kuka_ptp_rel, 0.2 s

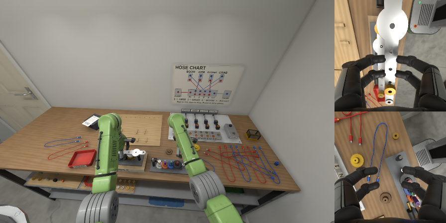R joints -20 11 55 40 88 165 -39, 524 -103 119, -13 -30 -94, -92 39 0, 48, tips 19 -32 131, 18 32 131, -18 32 131, -18 -32 130. L joints 10 -16 80 54 109 160 99, 483 272 158, 0 0 -100, -100 -1 0, 18, tips 18 18 129, 18 -16 130, -18 -16 130, -18 17 130. Torso joints 780. Base. Camera 118 5 778, 77 2 -63, 3 -100 0

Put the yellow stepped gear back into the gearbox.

R: PTP_REL {A1 7.48, A2 10.70, A3 -19.26, A4 10.47, A5 8.44, A6 -2.09, A7 13.95}
R: GRIP(47.4)
L: PTP_REL {A1 0.09, A2 -0.49, A3 0.37, A4 0.23, A5 -0.04, A6 0.08, A7 -0.15}
L: GRIP(2.8)
